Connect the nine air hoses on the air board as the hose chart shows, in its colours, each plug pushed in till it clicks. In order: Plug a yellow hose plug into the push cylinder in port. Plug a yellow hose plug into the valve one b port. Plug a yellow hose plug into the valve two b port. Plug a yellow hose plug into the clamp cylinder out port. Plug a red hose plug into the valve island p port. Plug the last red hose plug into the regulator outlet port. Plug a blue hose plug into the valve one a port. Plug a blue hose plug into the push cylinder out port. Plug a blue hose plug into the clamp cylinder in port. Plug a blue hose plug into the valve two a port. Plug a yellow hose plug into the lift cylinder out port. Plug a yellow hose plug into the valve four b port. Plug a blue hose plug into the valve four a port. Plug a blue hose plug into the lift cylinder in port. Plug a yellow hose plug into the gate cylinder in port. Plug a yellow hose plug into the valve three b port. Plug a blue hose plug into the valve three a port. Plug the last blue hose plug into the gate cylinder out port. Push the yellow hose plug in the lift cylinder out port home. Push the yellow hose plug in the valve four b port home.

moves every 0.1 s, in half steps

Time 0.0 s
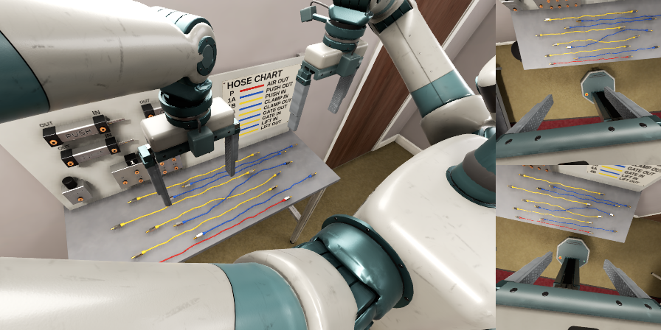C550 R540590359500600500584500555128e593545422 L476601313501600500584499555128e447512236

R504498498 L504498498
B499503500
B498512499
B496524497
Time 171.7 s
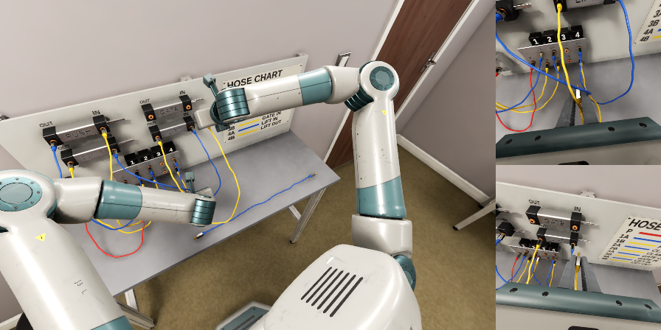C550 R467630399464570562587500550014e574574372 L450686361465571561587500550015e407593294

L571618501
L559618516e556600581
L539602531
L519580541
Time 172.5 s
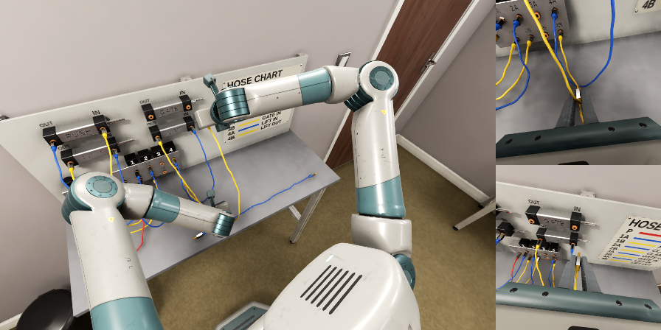C550 R467630400464570562587500550014e574574372 L460716367465571561587500550015e418617312

L500528497
L500518497
hold
hold
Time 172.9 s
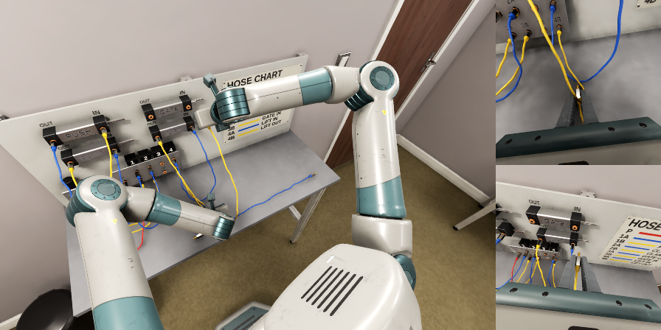C550 R467630399464570562587500550014e574574372 L460719367465570562587499550015e418620312

hold
L500506497497500500514
L500502497497500500505
hold
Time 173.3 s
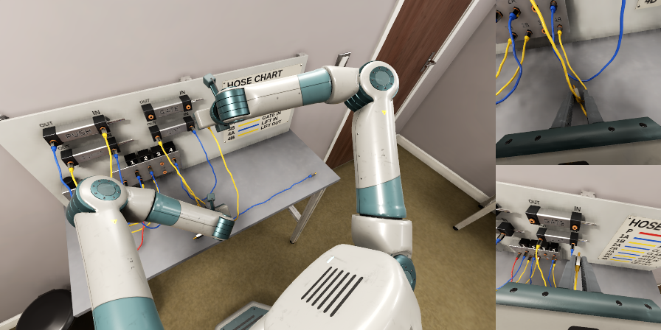C550 R467630399464570562587500550014e574575372 L460719368465570562587499550020e418620312

hold
L498504499498500499497
hold
L497506498
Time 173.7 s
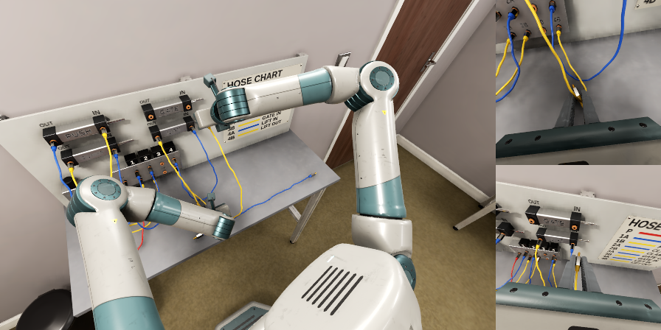C550 R467630399464570562587500550014e574575372 L461719368465571562587499550017e418620312

L497508498
hold
L497508498499498502492
L497508498497498500492
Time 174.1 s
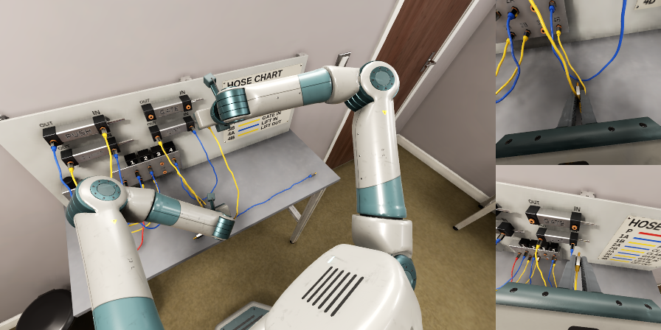C550 R467630399464570562587500550014e574575372 L461719368466570562587499550010e418620312

L497508498497500500495
L495508496497500500495
L495508496497500500495
hold
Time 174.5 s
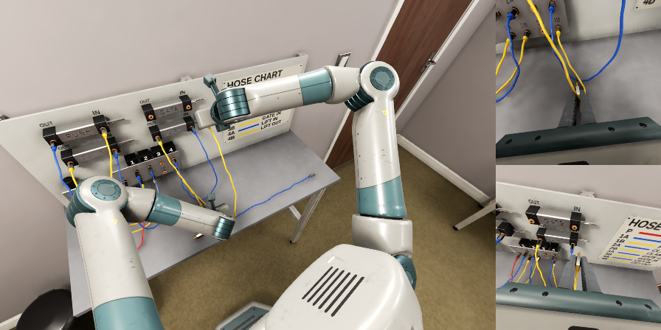C550 R467630399464570562587500550014e574575372 L461719368466570562587499549009e418620312

hold
L494506498497498500515
L494504498497498500510
hold
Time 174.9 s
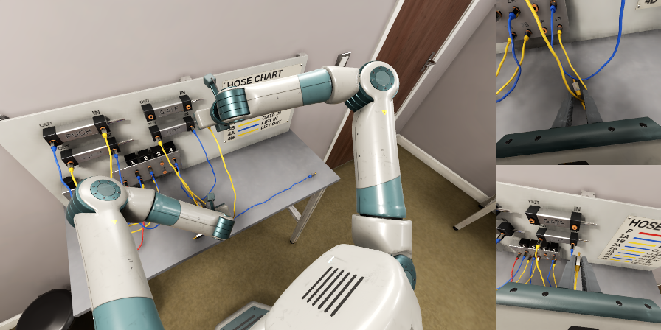C550 R467630399464570562587500550014e574575372 L460719368465570562587499550020e418620312

L500504497
L503504487
L507504478
L507506478
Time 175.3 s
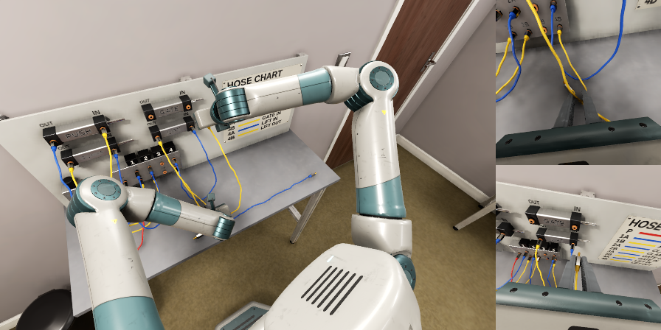C550 R467630400464570562587500550014e574575372 L461719367465570562586499550019e418620312

L507508482
L504510488
L503510490497502500481
hold
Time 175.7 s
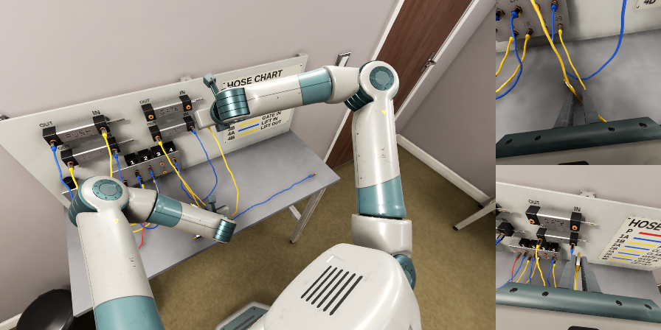C550 R467630399464570562587500550014e574574372 L462719366465570562587499550011e419621313

hold
L499510492494500501500
hold
hold
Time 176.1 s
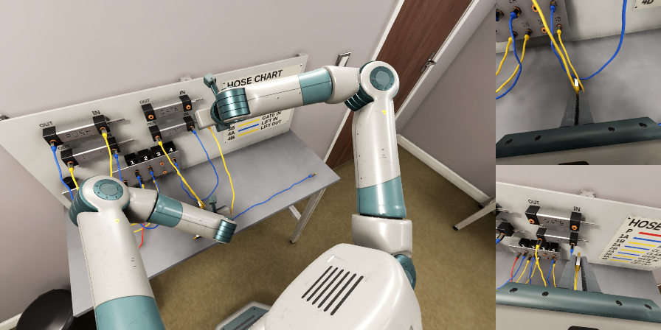C550 R467630400464570562587500550014e574575372 L462719366465570563587499550004e419621313

hold
L499506492496500499515
L498504493
hold
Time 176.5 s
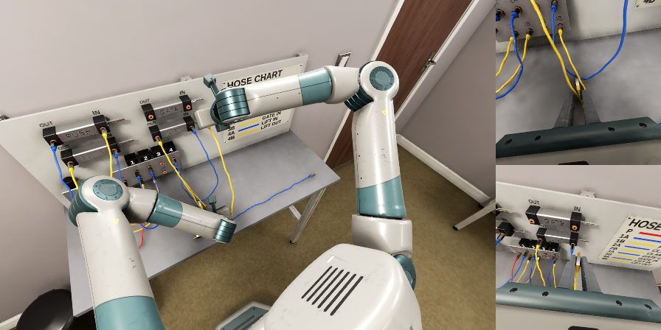C550 R467630399464570562587500550014e574575372 L461719365465570562587499550019e419621313

L504504495
L510502485
L513504474
L513506474
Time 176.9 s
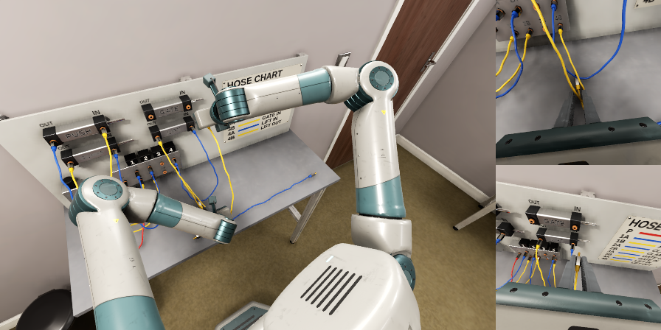C550 R467630400464570562587500550014e574575372 L462718364465570562586499550019e419621313

L511510480
hold
L510510487496502499481
hold
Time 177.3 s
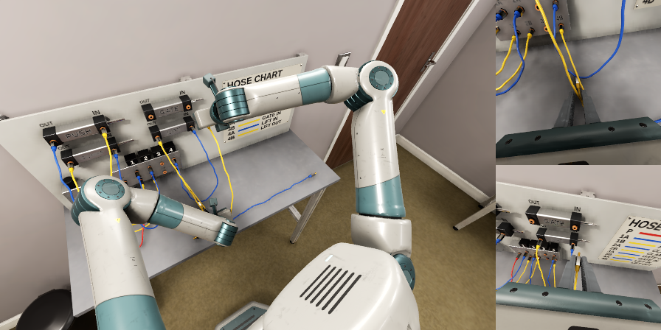C550 R467630400464570562587500550014e574574372 L462719364464569563586499551016e420621313

hold
hold
hold
hold
hold
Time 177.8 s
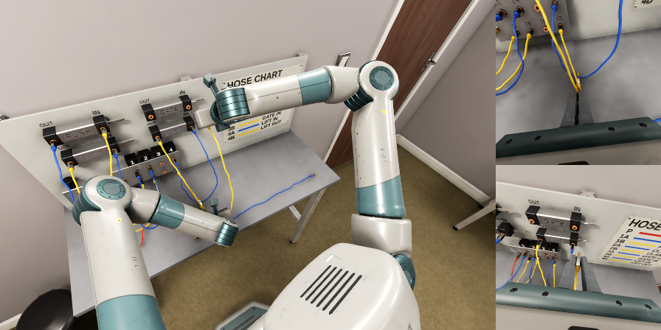C550 R467630400464570562587500550014e574574372 L463719364464569563586499550004e420622314

L504510488494502498524
hold
hold
hold
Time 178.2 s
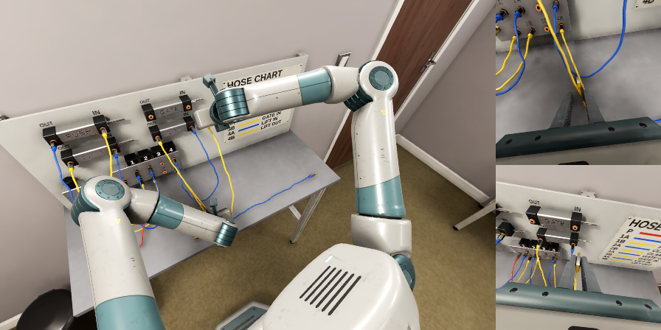C550 R467630399464570562587500550014e574574372 L462719363464569563586499551027e420622313

L510504490
L510490490
L507476495
L499462507
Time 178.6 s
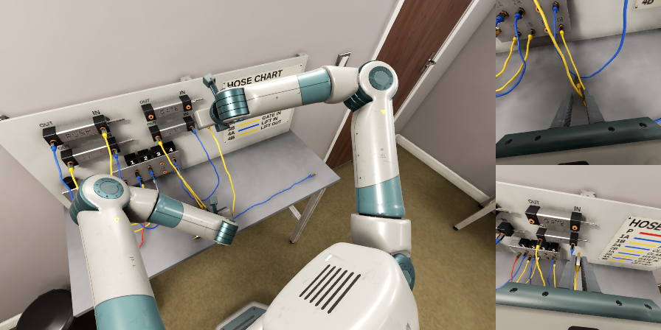C550 R467630400464570562587500550014e574574372 L462717363464570562586500550028e420620313

L492458517
L487464523e487462484
L486474524
hold
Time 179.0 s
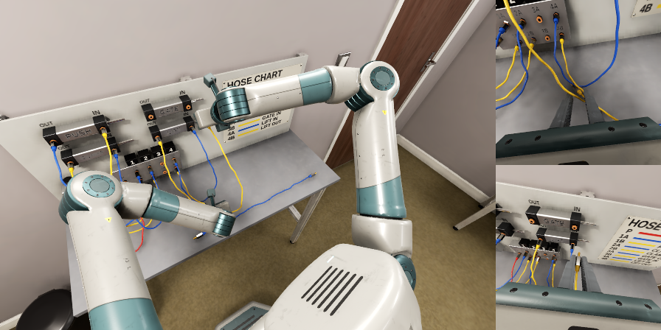C550 R467630399464570562587500550014e574574372 L461712367465571561587500550028e418614311

L494492508
hold
L500496497
hold
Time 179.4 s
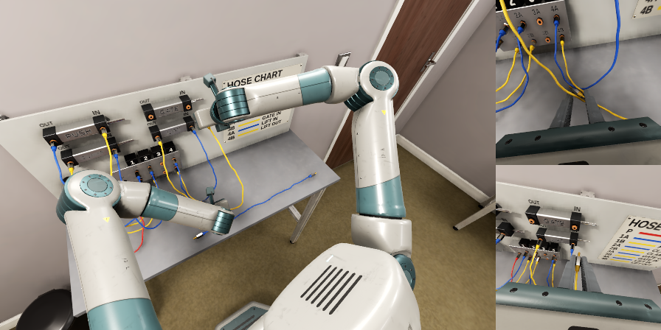C550 R467630400464570562587500550014e574574372 L460711368465571561587500550028e418613310

hold
hold
hold
L508510496500484500504
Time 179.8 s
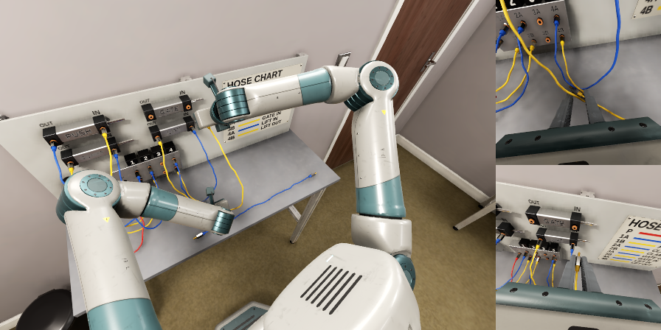C550 R467630400464570562587500550014e574574372 L460711368465571561587500550028e417613310

L514518496500468500500
L520524501500454500500
L518522509500450500496
L512518514500448500500
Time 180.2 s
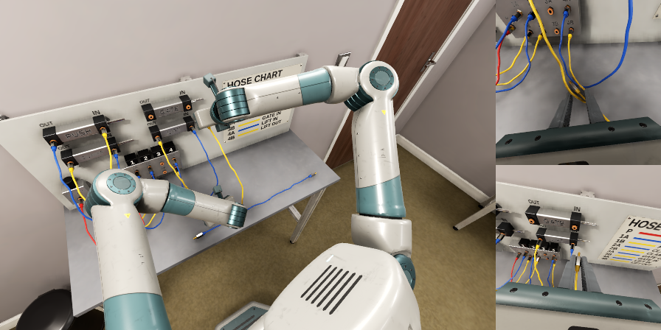C550 R467630400464570562587500550014e574574372 L463715369451571551572500569028e426619316

L500514516500450500500
L489508514502450501500
L483504512502452501500
L487500507500466500500
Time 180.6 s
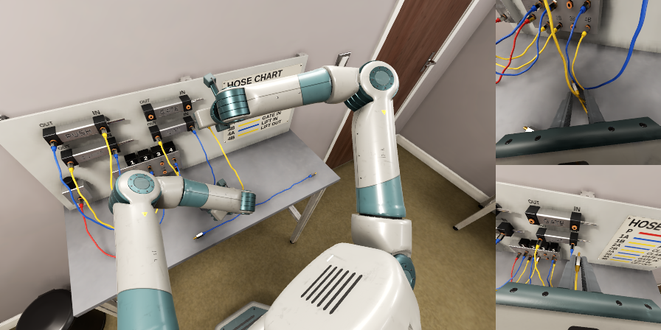C550 R467630400464570562587500550014e574574372 L461716371439571535550500587028e434625321

hold
L496498499500494500504
hold
hold
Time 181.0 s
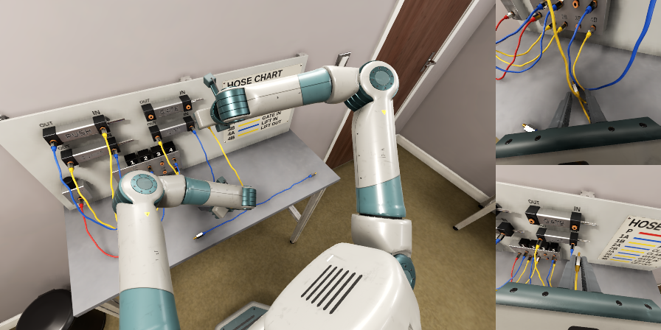C550 R467630400464570562587500550014e574574372 L461716372437571532546500589032e435626322

L500498497500500500497
hold
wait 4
L497498498
hold
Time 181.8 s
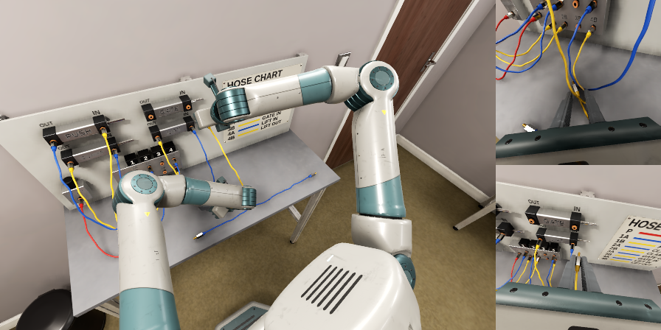C550 R467630400464570562587500550014e574574372 L461716372437571532546500589029e435626322

hold
hold
L491506498502492501500
L484512500502484501497
L478516503
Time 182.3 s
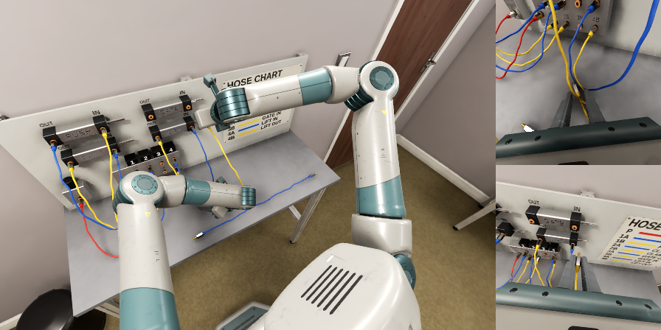C550 R467630400464570562587500550014e574574372 L460717372436571530542500591029e436627322

L472512503
L468508502501496498500
L468504502
L473508502
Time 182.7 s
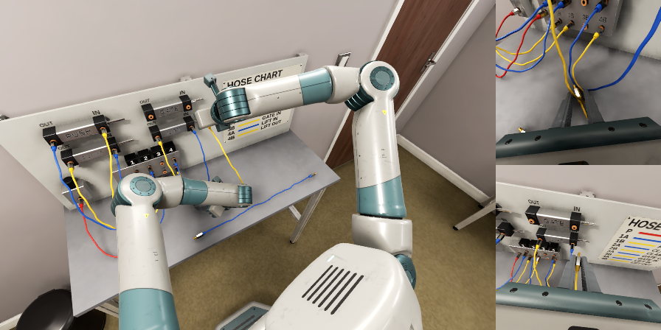C550 R467630399464570562587500550014e574574372 L455719373435571528539499592026e434628321

L484510500
hold
L494508498499500502474
hold
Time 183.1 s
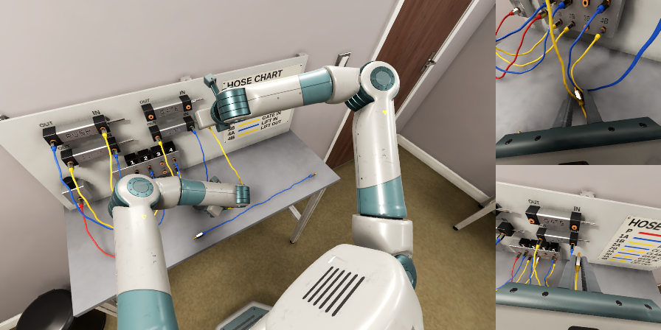C550 R467630399464570562587500550014e574575372 L454719373435571529539498592015e433628321

L495510496497500500500
hold
hold
hold
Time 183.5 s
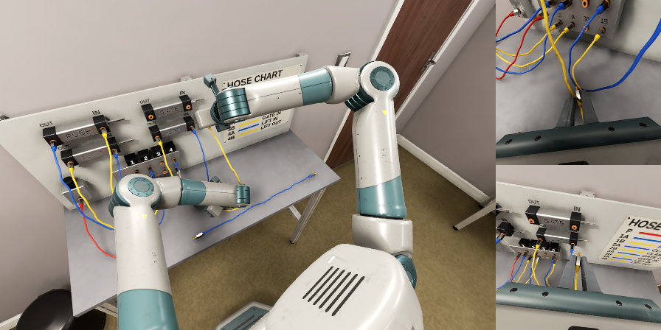C550 R467630399464570562587500550014e574575372 L454719373435570529539499592014e433628321

R499498494 L495504493
R503498490 L497500488
R507496478 L502496476
R512496463 L507492459
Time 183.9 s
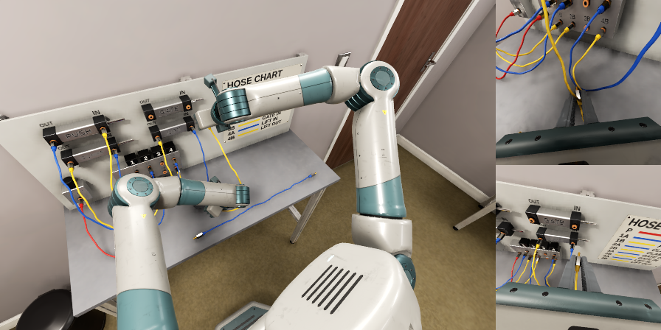C550 R468630399464570562587500550014e574574372 L454718372435571528539499592015e432628321

R516496448 L514492447
R518498443 L518492443
R516498448 L517496447
R512500459 L512498459
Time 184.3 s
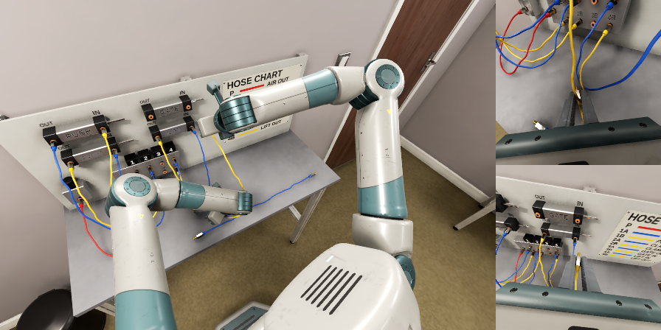C550 R470630391464570562587500550014e576572370 L456718364435571528539499592015e432627320

R506500474 L507500472
hold
L501500493
hold
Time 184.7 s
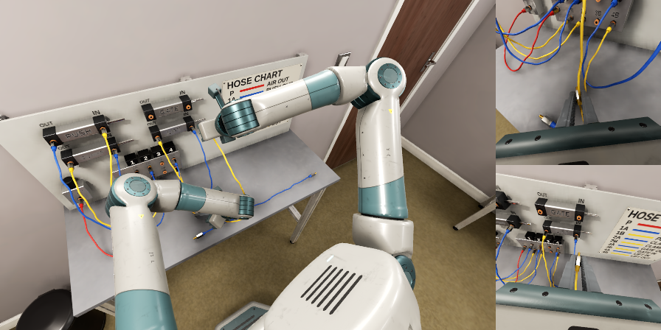C550 R471630388464570562587500550014e576571370 L457718361435571528539500592015e432627320

hold
hold
hold
R498498493
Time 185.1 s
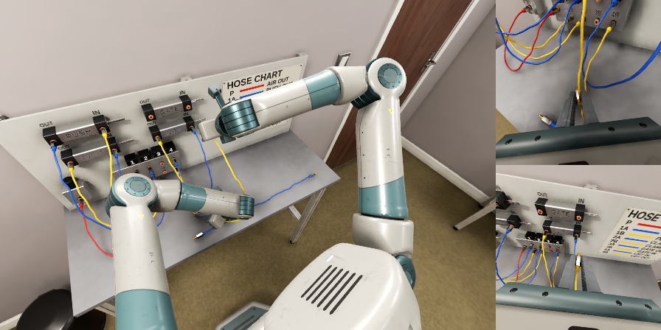C550 R471630388464570562587500550014e576571370 L457718361435571528539500592015e432627320

hold
hold
hold
hold
R500498497 L500506497
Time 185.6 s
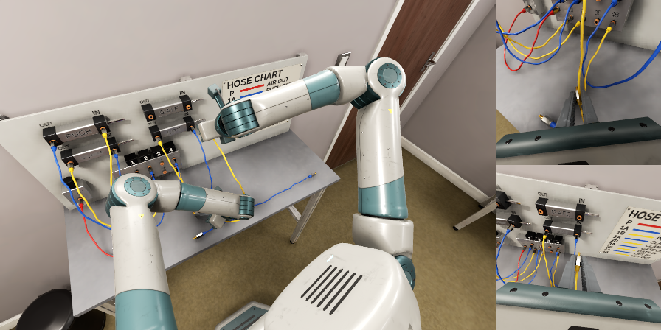C550 R471630387464570562587500550014e575571370 L457718361435571528539500592015e432627320

L501512498500500500515
hold
hold
hold
